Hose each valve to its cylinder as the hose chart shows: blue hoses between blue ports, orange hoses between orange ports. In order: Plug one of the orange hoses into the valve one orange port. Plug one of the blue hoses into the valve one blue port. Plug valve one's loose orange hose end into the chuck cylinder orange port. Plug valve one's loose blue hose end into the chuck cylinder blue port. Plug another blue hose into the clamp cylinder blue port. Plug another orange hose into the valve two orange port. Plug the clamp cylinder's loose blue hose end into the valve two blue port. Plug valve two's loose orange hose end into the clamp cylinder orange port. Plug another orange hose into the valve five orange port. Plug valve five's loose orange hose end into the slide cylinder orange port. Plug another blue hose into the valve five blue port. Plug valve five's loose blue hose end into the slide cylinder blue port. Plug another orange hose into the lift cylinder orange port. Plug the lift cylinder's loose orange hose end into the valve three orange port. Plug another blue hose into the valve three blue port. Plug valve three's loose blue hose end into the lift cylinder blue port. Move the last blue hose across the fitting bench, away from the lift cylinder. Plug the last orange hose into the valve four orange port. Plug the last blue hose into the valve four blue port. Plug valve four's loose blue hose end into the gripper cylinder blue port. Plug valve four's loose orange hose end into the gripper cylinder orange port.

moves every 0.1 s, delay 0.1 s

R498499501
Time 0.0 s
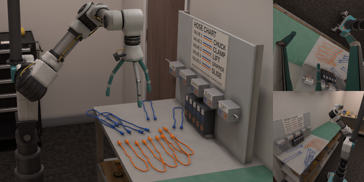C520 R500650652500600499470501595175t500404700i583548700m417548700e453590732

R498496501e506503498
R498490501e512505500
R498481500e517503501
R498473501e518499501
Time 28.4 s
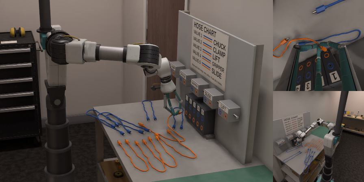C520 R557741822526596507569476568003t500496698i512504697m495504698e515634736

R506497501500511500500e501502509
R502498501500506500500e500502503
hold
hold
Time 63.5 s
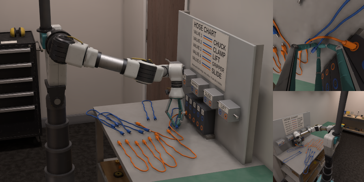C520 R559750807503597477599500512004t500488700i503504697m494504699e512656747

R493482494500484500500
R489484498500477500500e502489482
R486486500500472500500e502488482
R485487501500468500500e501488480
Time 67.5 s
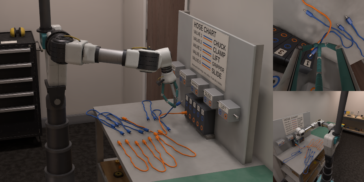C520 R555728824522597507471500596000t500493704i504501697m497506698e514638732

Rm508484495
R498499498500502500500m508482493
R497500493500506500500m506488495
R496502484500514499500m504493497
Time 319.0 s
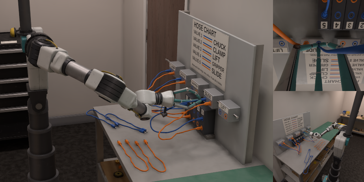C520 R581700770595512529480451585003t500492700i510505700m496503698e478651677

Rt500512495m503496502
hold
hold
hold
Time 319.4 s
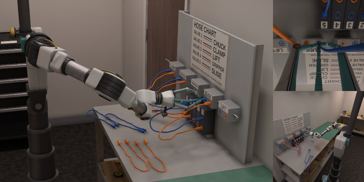C520 R581699770595512529480451585003t500493699i510505700m496503698e478650677

hold
hold
hold
R509499502
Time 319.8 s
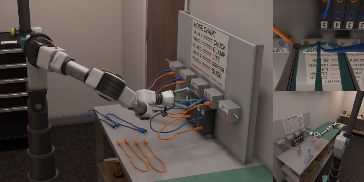C520 R581699770595513529480451585003t500493699i510505700m496503698e478650677

R504500501
R499501501
R495502501
R494502501t500501500m497499501
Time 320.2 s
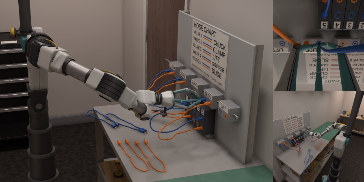C520 R580700770595512529481451585003t500494699i510506701m496504699e478650677

Rt500500501i486494495m495498501
Rm495497499
Ri489495495m499496498
Rt500504499i490495496m504496498
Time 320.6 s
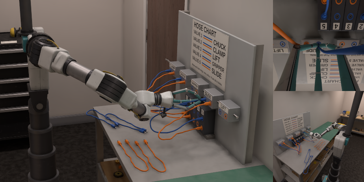C520 R580701770595512529481451585005t500491701i504506700m490503700e478651676

Rt500506497i490496496m509497497
hold
hold
hold
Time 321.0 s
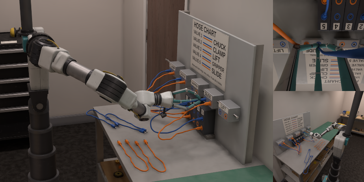C520 R580701770595512529481451585004t500493700i504507700m490503700e478651676

hold
hold
hold
hold
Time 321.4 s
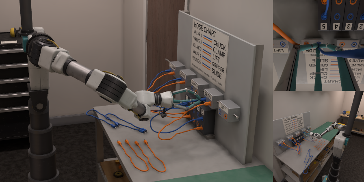C520 R580701770595512529481451585004t500493700i504507700m490503700e477651676

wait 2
Rt500502500i507504499m508500500
Ri506504498m511500499
Rt500503499i506503498m513501498
Rt500503499i510505500m513498496
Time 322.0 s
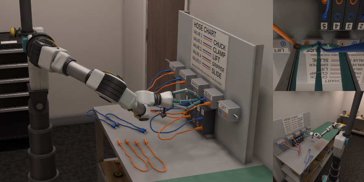C520 R579700770595512528481451585005t500494700i509510698m494505701e477651676

Rt500501500i511506502m512496495
Rt500499500i508504502m509495495
Rt500498500m505494496
Rm503494496
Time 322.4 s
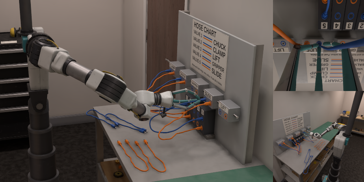C520 R579700770595512528481451585012t500494700i519516699m497504700e477651676

Rm501494497
Rt500501500m500495498
Rm498497500
Rt500502500m498500501
Ri502499500m500502501
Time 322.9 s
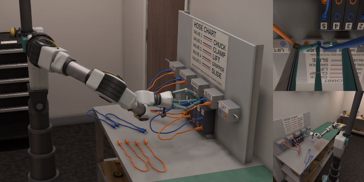C520 R579700770595512528481451585013t500492700i520515700m494501698e477651676

hold
Ri503499500
R499497500501500500500i502499500
R498494499
R495489497
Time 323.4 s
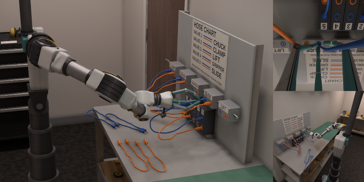C520 R579700770595512528481451585014t500493700i523514700m494502699e477651676

R491483495500500501500m500500501
R481478492499500507500
R471477490498499514500e484473472
R457481487497498524500e477463464
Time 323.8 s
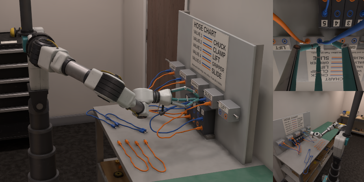C520 R577696768595514528482450585014t500493700i523514700m494503700e475649672

R446489485495496532500e472458462
R437499483493494537500
R434507483492491539500
R434516483491487537500
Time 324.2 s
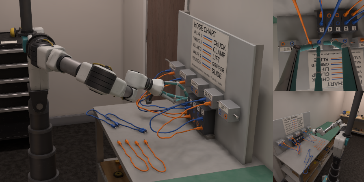C520 R560694763584546530496451587014t500493700i523514700m494503700e467635661

R436521484490482534500
R438527484489477529500
R440530484488473525500
R442535485487470521500
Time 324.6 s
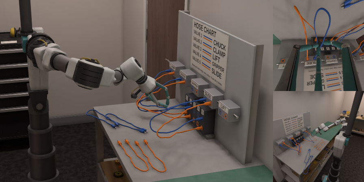C520 R536703757552577536497460591014t500493700i523514700m494503700e457628652

R445537486487468517500
R451541487488466513500
R460543490489465510500
R476545494491466507500
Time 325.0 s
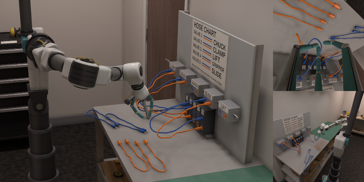C520 R515717752520591537470470591014t500493700i523514700m494503700e454627650

R491545498493468505500
R506542502495471503500
R515538505496474503500
R523529508496480502500
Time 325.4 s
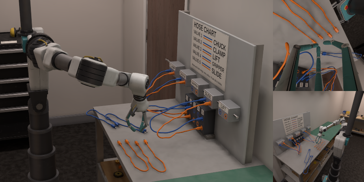C520 R509733750500595533440474575014t500493700i523514700m494503700e462627656

R527521509496485501500
R525513508496491500500
R519507506497495500500
R511502504
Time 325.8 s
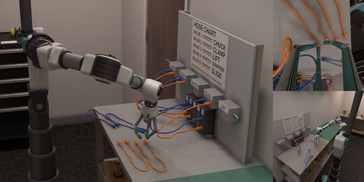C520 R517742752491596528426475563014t500493700i523514700m494503700e474628668

hold
hold
hold
hold
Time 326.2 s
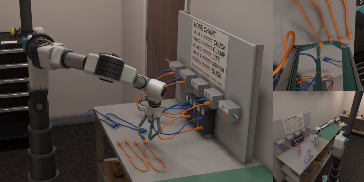C520 R520743753491596526425476562014t500493700i523514700m494504700e476628671

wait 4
R499499500
hold
hold
R498506499499502500500
R498512498499504500500e498513498
R498519498500505500500e500515500
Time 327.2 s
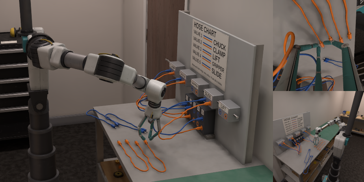C520 R520744752491596526426476563014t500493700i523514700m494503700e476628671

R499520498500504500500
R499517499
R499512500
R499506501
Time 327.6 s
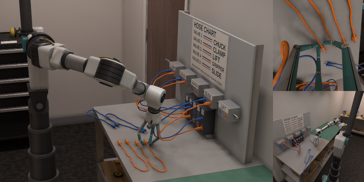C520 R520751752492596526429476566014t500493700i523514700m494503700e476632671

Rt500499500
Rt500497501
Rt500495502
Rt500494502i500499500
Rt500500501i491494500m506496496
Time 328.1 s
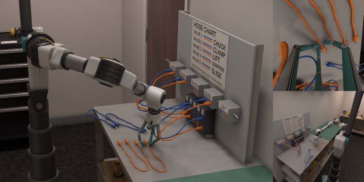C520 R520751752492596526429477566013t500495699i523514699m494504700e477633672

Rt500503499i485491495
Rt500506498i485491495
Rt500509497i485492494
Rt500510497i486492495
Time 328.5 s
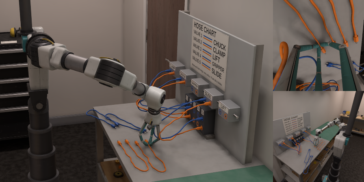C520 R521752752492596526429477566003t500496698i512507697m495504698e477633672

Rt500512497
R497501501500500500500t500512496
Rt500513495i487491495
hold
Rt500512494
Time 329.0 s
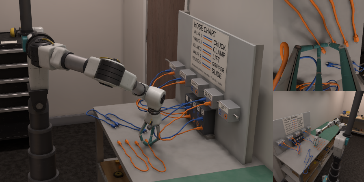C520 R521752752493596526428477566002t500499698i510508697m494506698e477633672

Rt500511494
Rt500507496
Rt500502499
Rt500501500
hold
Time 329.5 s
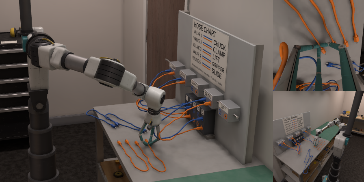C520 R520752752492596526429476566002t500498698i510507697m494505698e477633672

Rt500503500
R496498499t500505500
R493493499t500506499
R488486498i486491494
R485476498t500503498i486491494
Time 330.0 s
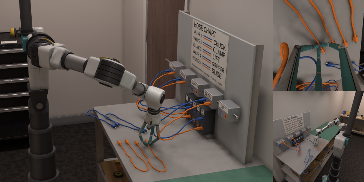C520 R520751752492596526429476566002t500497699i510506697m494504698e476633671

R484465497500501500500
R487455495500502500500t500502499
R491445492500503500500i486492494
R496439489500504500500
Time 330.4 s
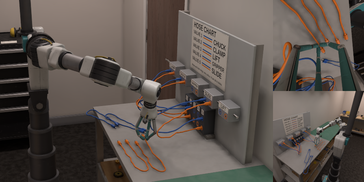C520 R515741750493596526429477567002t500495699i509505697m495503698e471630665

R502436485500507500500i485493494e477482479
R508439481500511501500e478484481
R517444475500516501500e479487483
R524450468500521501500e479491484
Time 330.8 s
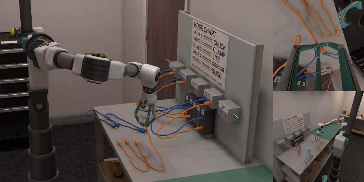C520 R516720745496596527435477572001t500495699i509504697m494502698e463624657

R531456464500526501500i485493494
R536461462500528501500
R543468463499529500500
R548474466499529500500
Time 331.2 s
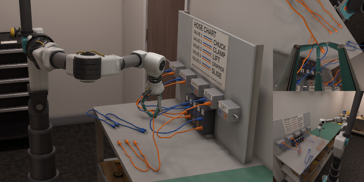C520 R526705733502596528458476587001t500495699i509504697m494502698e457621652

R553480468499530500500
R556484471499530500500
R557487473499530500500
R558490476499530499500e523490521
